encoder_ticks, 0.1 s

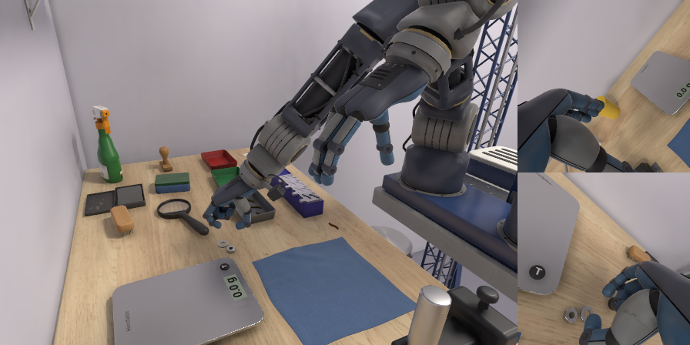R joints -28 39 -32 114 -31 0 65, 736 -144 56, 0 0 -100, 90 -44 0, 16, tips 14 20 91, 14 60 91, 5 37 63, -9 34 55. L joints -2 1 0 115 -3 27 5, 652 107 286, 0 0 -100, -100 0 0, 81, tips 13 10 103, 18 -89 104, 3 -89 105, -11 -90 102. Torso joints 580. Camera 892 395 436, -35 -84 -42, -93 38 1
1725,2488,1682,3342,1694,2049,2786,16,14,20,91,14,60,91,5,37,63,-9,34,55,2023,2055,2052,3357,2010,2360,2105,81,13,10,103,18,-89,104,3,-89,105,-11,-90,102,580

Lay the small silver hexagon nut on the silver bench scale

1718,2512,1672,3344,1705,2026,2791,16,14,20,91,14,59,91,5,37,63,-8,34,55,2023,2055,2052,3357,2010,2360,2104,81,13,10,103,18,-89,104,3,-89,105,-11,-90,102,580
